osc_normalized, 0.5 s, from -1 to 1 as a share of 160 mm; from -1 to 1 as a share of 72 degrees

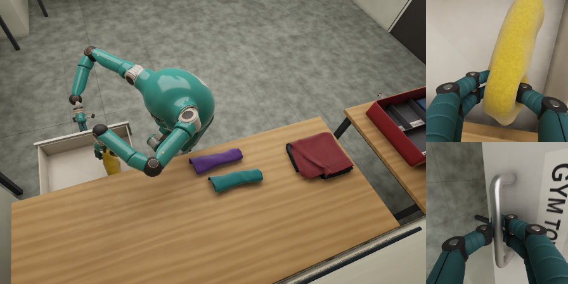R 489 -287 676, 34 69 -64, 28 58 77, 0, tips 0 -3 143, 12 0 144, -12 1 144. L 509 -5 814, 8 -12 -99, -89 43 -13, 19, tips 0 23 146, 12 -14 147, -12 -13 147. Base. Camera 736 854 2130, -45 -32 -83, -68 73 8

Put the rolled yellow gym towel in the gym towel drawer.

[0.000, 0.000, 0.000, 0.000, 0.000, 0.000, 1.00, 0.000, 0.000, 0.000, 0.000, 0.000, 0.000, 0.000, 0.000, 0.000, -0.010, 0.033, -0.203, 0.016, 0.025, 0.001, 0.76, 0.000, 0.000, 0.000, 0.000, 0.000, 0.000, 0.000, 0.000, 0.000, 0.000, 0.000, 0.000]
